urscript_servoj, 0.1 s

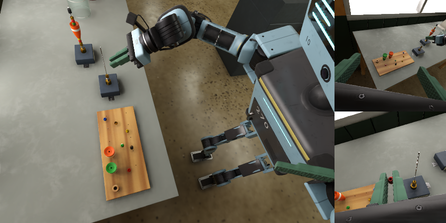R joints 102 54 -51 112 -135 82 49, 634 -309 228, 83 -4 -56, -4 -100 0, 11. L joints 123 51 -32 130 -94 90 44, 423 177 414, 74 -50 -44, -56 -83 -1, 110. Torso joints 379. Base. Camera 633 117 680, -25 -42 -87, -96 25 15
servoj([1.7808, 0.9430, -0.8866, 1.9583, -2.3505, 1.4280, 0.8587]) # right
rq_move(229) # right
servoj([2.1434, 0.8927, -0.5533, 2.2695, -1.6419, 1.5740, 0.7670]) # left
rq_move(0) # left
set_torso([0.379])
set_base([0.000, 0.000, 0.0000])

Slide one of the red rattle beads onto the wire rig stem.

servoj([1.8018, 1.0034, -0.8449, 1.9162, -2.3019, 1.4324, 0.8069]) # right
rq_move(255) # right
